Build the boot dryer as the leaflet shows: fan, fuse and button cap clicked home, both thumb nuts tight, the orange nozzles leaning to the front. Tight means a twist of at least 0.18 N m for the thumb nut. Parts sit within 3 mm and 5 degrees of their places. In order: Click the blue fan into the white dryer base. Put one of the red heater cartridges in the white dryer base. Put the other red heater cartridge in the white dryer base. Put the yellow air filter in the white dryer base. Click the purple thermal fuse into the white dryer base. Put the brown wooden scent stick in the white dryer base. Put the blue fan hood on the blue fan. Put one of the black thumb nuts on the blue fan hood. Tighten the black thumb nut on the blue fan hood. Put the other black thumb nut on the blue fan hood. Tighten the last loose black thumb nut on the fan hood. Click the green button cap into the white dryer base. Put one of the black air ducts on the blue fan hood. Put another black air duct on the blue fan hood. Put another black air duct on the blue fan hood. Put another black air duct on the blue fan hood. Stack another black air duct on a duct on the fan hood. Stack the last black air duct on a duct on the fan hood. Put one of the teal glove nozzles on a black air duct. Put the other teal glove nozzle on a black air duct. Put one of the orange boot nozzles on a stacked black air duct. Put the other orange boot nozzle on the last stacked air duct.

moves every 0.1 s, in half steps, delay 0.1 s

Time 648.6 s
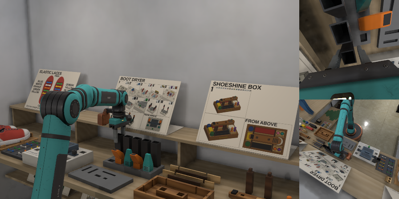C512 R459651676500600500442500418048

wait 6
R498498499
hold
hold
R499498497500500500460
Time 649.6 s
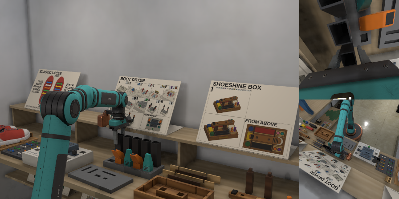C512 R459651676500600500442500418048

R499498497500500500460
R499498497500500500460
R499498497500500500490
R499498497500500500490
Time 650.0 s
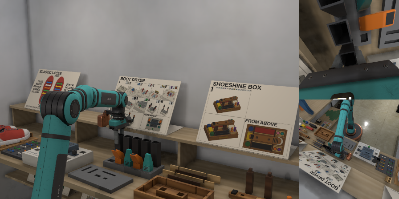C512 R459652676500600500442500418033

R499498497500500500490
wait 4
R499490497
R499480497
R499468497
R499460497
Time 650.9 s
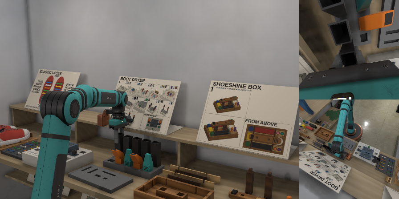C512 R459649676500600500442500418033

R498454499
R498446499
R498430499
R496412500
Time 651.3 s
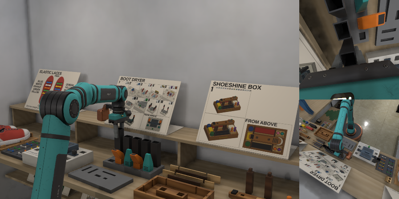C512 R459639676500600500442500418033

R482396501
R464394501
R430416503
R403446506
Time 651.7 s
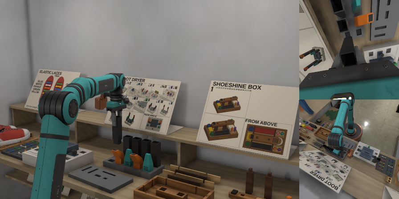C512 R454623676500600500442500418033

R382476507
R376490506
R375498504
R372498505
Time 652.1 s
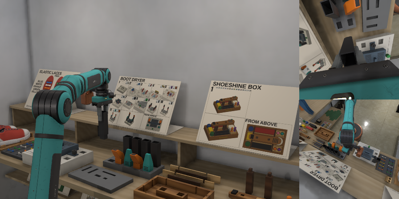C512 R430621678501600500442500418033

R374498506
R373496507
R376496506501498503500
R375496508
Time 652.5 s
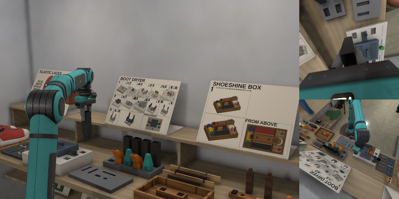C512 R410620679501600500443500418033

R375498508
R375498508
R374498506
R374496506
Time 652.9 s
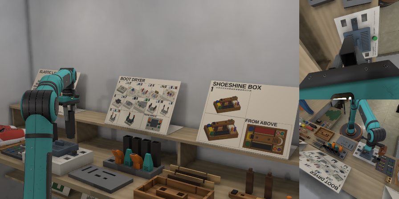C512 R388620681500600500443500418033

R372496505
R374496506
R375496504
R380498506
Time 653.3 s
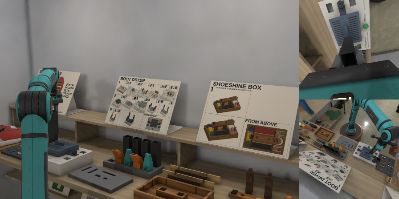C512 R365620682500600500443500418033

R394508506
R412518505
R442534502
R465550499
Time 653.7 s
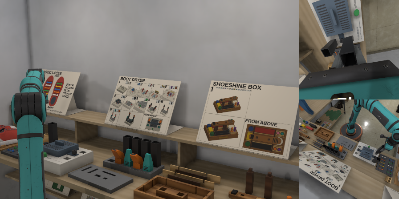C512 R348624683500600500443500418033

R487558499
R496558498
R501546498
R501532498
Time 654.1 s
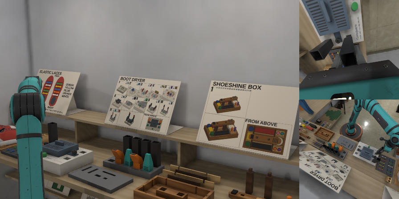C512 R346634684500600500443500418033

R502516496
hold
hold
hold
hold
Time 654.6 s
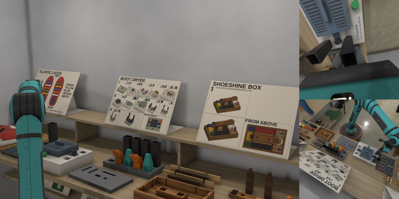C512 R346637684500600500443500418033

hold
hold
R503496497
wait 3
R502500496
R502504496
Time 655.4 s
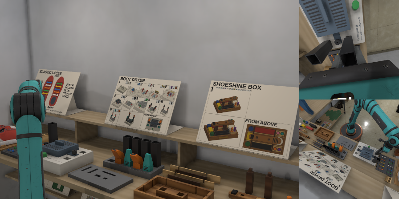C512 R347637684500600500443500418033

R502510496498500499500
R502512496
R501516498
R502514496
